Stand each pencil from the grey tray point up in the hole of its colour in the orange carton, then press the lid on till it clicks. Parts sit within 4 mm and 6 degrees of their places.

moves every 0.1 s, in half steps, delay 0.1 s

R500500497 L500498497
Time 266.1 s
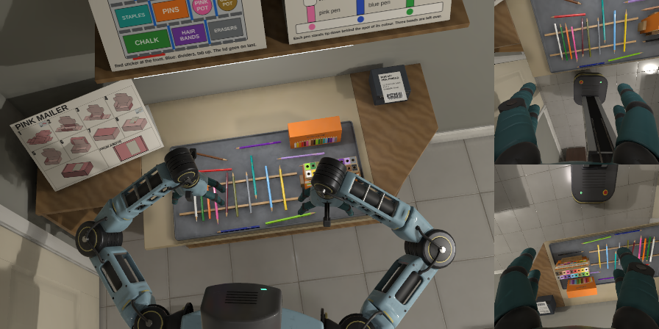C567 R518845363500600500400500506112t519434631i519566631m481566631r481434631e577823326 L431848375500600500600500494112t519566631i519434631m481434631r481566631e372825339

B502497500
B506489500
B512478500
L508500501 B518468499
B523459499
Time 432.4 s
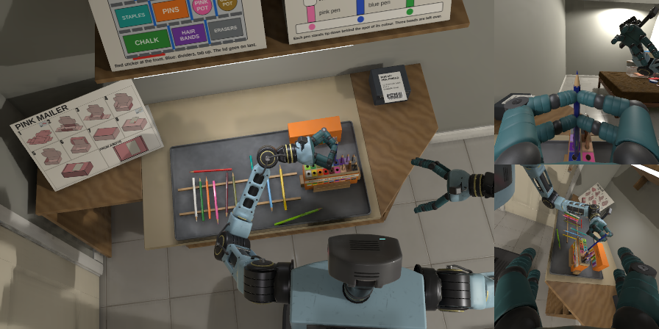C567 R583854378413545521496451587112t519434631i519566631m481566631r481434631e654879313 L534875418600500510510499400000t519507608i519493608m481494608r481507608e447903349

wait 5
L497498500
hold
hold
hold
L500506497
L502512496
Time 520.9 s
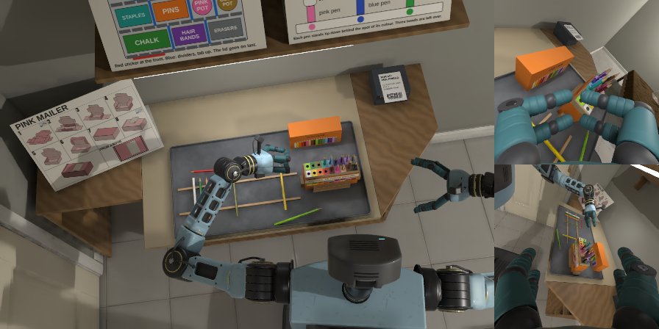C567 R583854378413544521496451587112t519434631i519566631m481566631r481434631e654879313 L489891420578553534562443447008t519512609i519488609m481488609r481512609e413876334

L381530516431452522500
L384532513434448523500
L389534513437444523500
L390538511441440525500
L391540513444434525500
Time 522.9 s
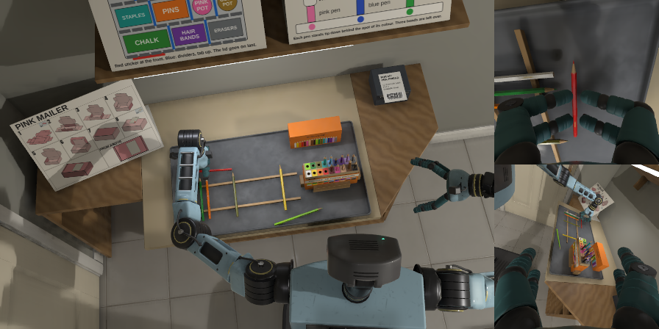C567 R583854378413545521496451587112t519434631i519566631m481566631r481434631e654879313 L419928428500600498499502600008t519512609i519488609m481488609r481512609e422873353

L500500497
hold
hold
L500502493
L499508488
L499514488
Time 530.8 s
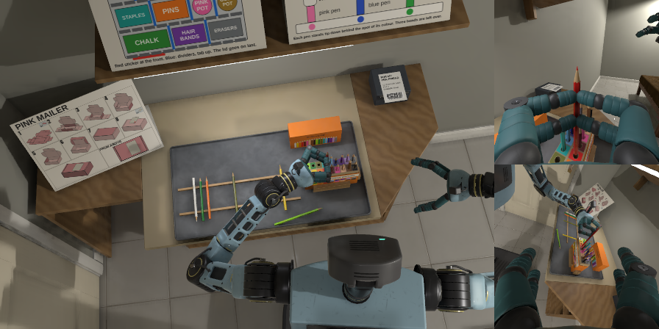C567 R583854378413545521496451587112t519434631i519566631m481566631r481434631e654879313 L526879412586500550550500414000t519507608i519493608m481493608r481507608e428899330

hold
hold
hold
L499504498
L498512497
L498518497
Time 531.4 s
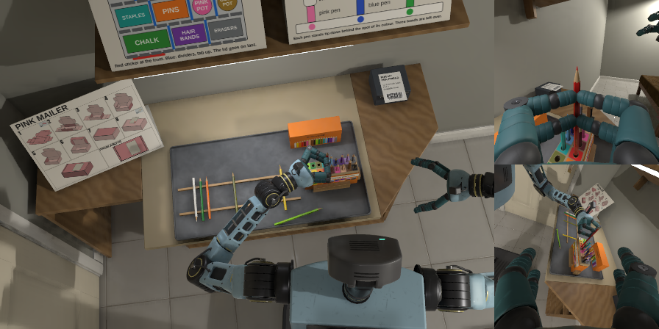C567 R583854378413544521496451587112t519434631i519566631m481566631r481434631e654879313 L526880412586500550550500414000t519507608i519493608m481493608r481507608e428899329

L498522497
L499528498
L500538500498500501500
L500554500
L500566500
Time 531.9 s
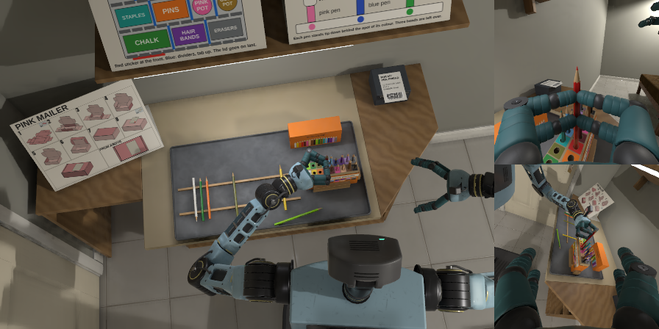C567 R583854378413545521496451587112t519434631i519566631m481566631r481434631e654879313 L526886412586501550550500414000t519507608i519493608m481493608r481507608e429901327

L502566499498500501500
L502554499
L502536499
hold
L499506498
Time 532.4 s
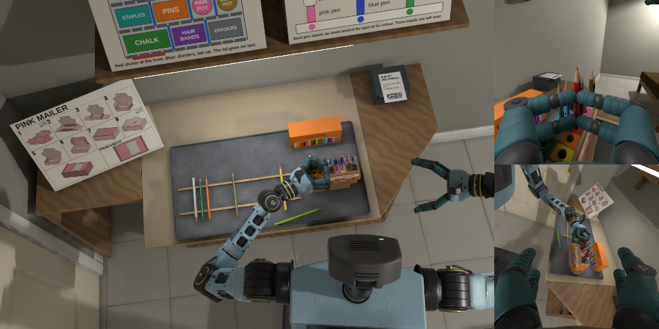C567 R583854378413545521496451587112t519434631i519566631m481566631r481434631e654879313 L526897412586501550550500414000t519507608i519493608m481493608r481507608e433905323

hold
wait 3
Lt500498499i500504497m500504497r500495496
Lt500501500i500499500m500499500r500501500
Lt500502500i500498500m500498500r500502500
Lt500503500i500496500m500496500r500504500
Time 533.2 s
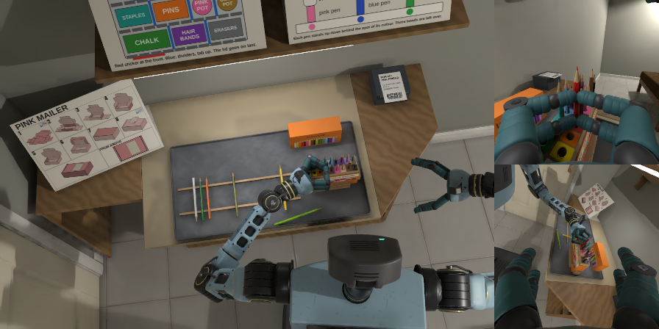C567 R583854378413544521496451587112t519434631i519566631m481566631r481434631e654879313 L526897412586501550550500414000t519508608i519492608m481492608r481508608e433905323

Li500497500m500497500r500503500
Lt500502500
Lt500502501i500499501m500499501r500501501
L496498495i500499501m500499501r500501501
L485490491501504504500
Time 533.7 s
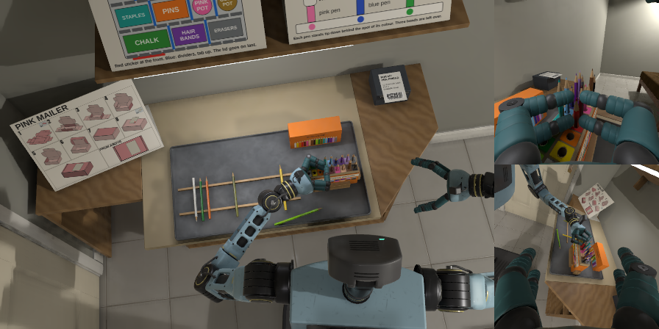C567 R583854378413544521496451587112t519434631i519566631m481566631r481434631e654879313 L526897412586501550550500414006t519511609i519489608m481489609r481511608e433905323

L468476484500512513500
L448466482497522525500i500499500m500499500
L431464482494532538500r500501500
L421472485488538550500
L411480490484540558500
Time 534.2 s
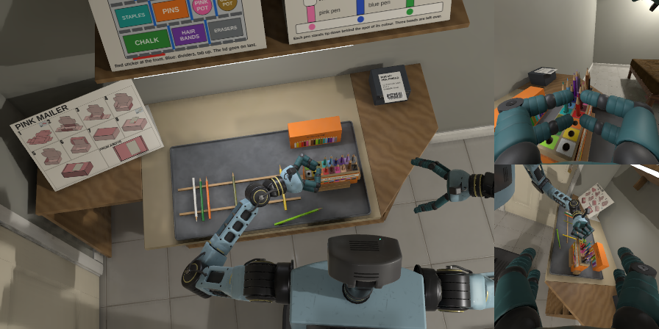C567 R583854378413544521496451587112t519434631i519566631m481566631r481434631e654879313 L516892409591519536536505407008t519512609i519488609m481488609r481512609e422894327

L405490495478534563500
L400500498472528565500
L396510502464518565500
L392520504460506566500
L391526506456494567500
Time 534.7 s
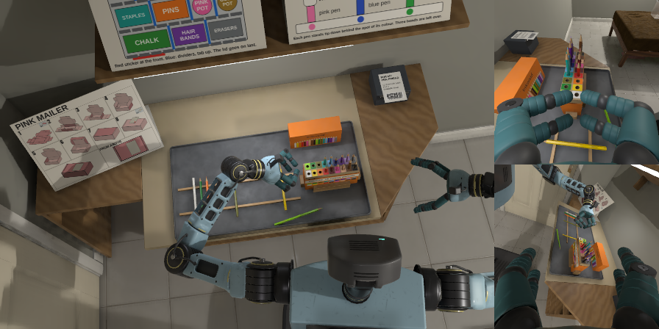C567 R583854378413544521496451587112t519434631i519566631m481566631r481434631e654879313 L496894408578562511517496402008t519512609i519488609m481488609r481512609e416878338

L392530504454482565500
L394532503453468564500
L397536504456456561500
L400542504460444559500
L404544506463434556500
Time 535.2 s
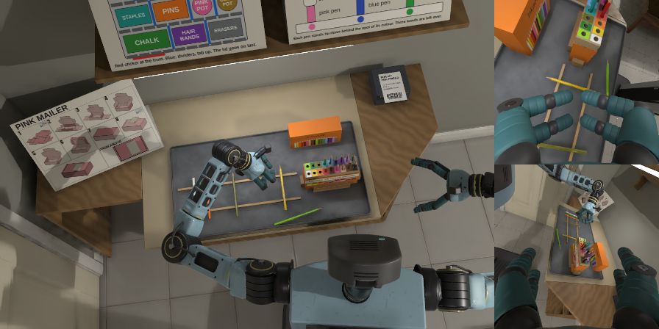C567 R583854378413545521496451587112t519434631i519566631m481566631r481434631e654879313 L474902409544590500544478413008t519512609i519488609m481488609r481512609e415871343

L409548507466424551500
L414550506473416546500
L420552504480410543500
L425554504485404539500
L434556503491404535500
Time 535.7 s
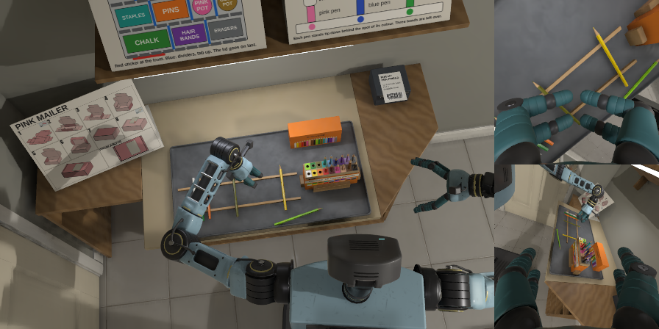C567 R583854378413545521496451587112t519434631i519566631m481566631r481434631e654879313 L456912410515599497589485457008t519512609i519488609m481488609r481512609e415870344

L445558504496406528500
L457558503500422523500
L470556500502442516500
L482546499503464510500
L492528499
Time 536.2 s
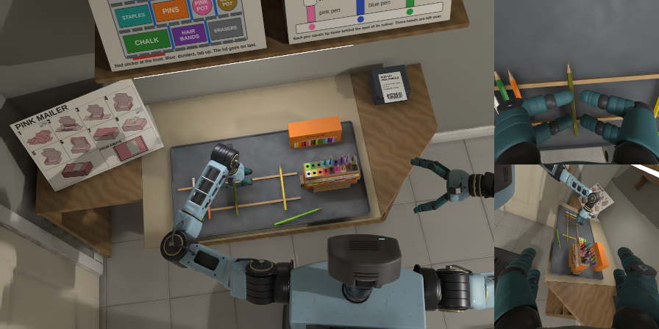C567 R583854378413545521496451587112t519434631i519566631m481566631r481434631e654879313 L448924411501600500600499507008t519512609i519488609m481488609r481512609e415871342

hold
hold
hold
hold
L495504496
L491510495500498500500
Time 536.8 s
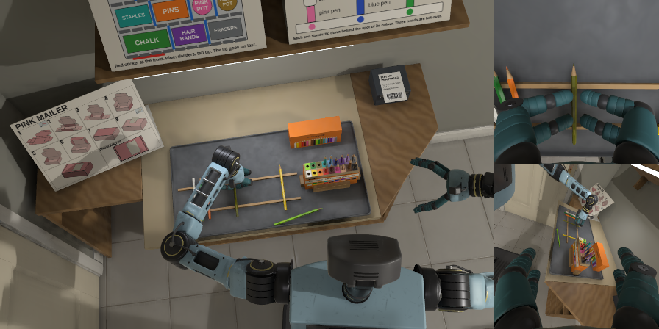C567 R583854378413545521496451587112t519434631i519566631m481566631r481434631e654879313 L447926411500600500600500510008t519512609i519488609m481488609r481512609e415872341

L491518495
L494522495
L499526496
L500526497500500500500
L500522497
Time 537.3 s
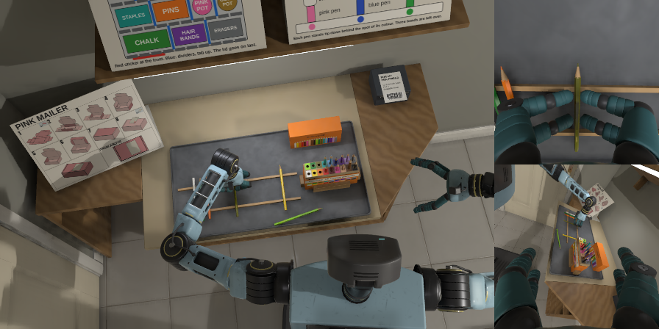C567 R583854378413545521496451587112t519434631i519566631m481566631r481434631e654879313 L446930411500600500599500511008t519512609i519488609m481488609r481512609e415872341

L499518498
hold
hold
L500502497
Li500500501
Lt500501501
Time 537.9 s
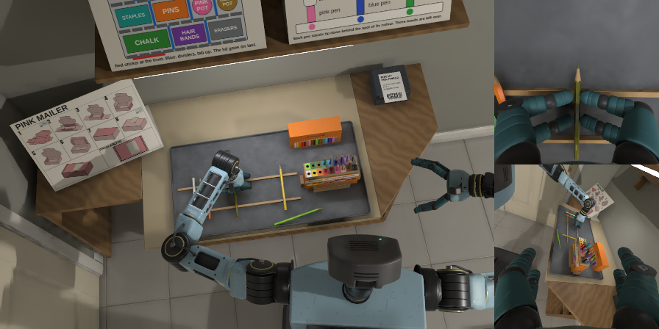C567 R583854378413545521496451587112t519434631i519566631m481566631r481434631e654879313 L446932411500600500599500511007t519512608i519488608m481488609r481512609e415873341

hold
Lt500496501i500504501m500505500r500495500
hold
Lt500495500i500505500m500505500r500495500
Lt500500499i500501500m500500499r500500499
L499500498t500498498i500504497m500504497r500497497
Li500503497
L499494498t500498499m500503498
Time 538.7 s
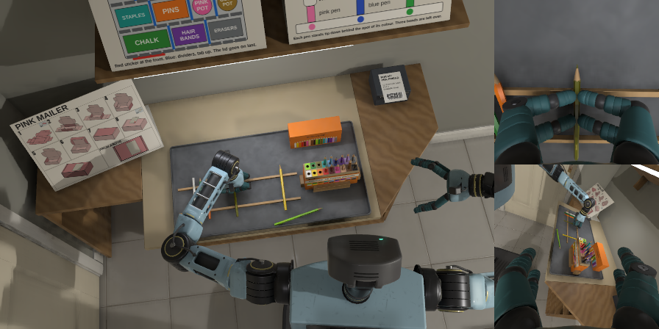C567 R583854378413545521496451587112t519434631i519566631m481566631r481434631e654879313 L446932411500600500599500511000t519508608i519492608m481492608r481509608e415873341

L502490499
L502480499i500502499
L502468499
L499464498i500503499m500502499r500497499
L499474498t500498498i500503498m500503498r500497498
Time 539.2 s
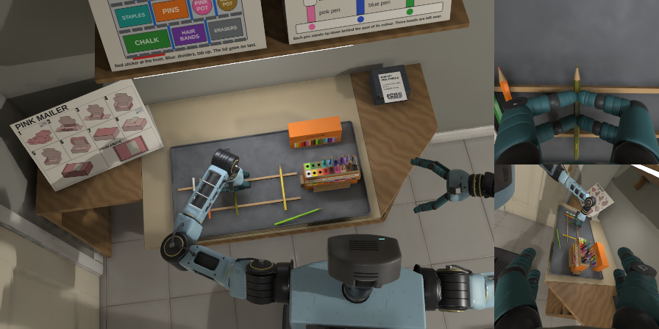C567 R583854378413545521496451587112t519434631i519566631m481566631r481434631e654879313 L446928411500600500599500511000t519508608i519493608m481493608r481508608e414872341

Li500504497m500504497r500496497
Lt500497498
Lt500497498i500505497m500505497r500495497
Li500506496m500506496r500494496
L502494499500502500500t500496497
L506474498504508495500i500507495m500507495r500493495
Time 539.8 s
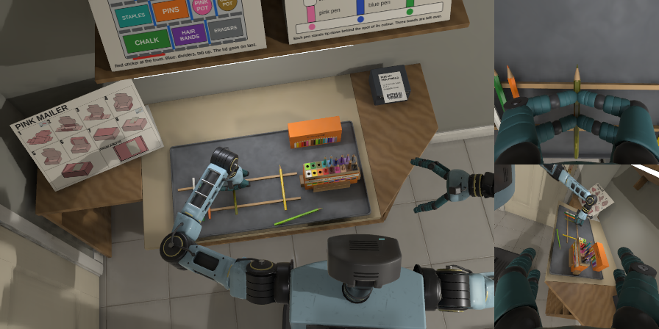C567 R583854378413545521496451587112t519434631i519566631m481566631r481434631e654879313 L446926411500600500599500511000t519507608i519493608m481493608r481507608e414871341

L513450500507518487500
L524426502515532476500t500495496i500508494m500508494r500492494
L539414505520542470500
L554408504526548465500
L565408503528550461500
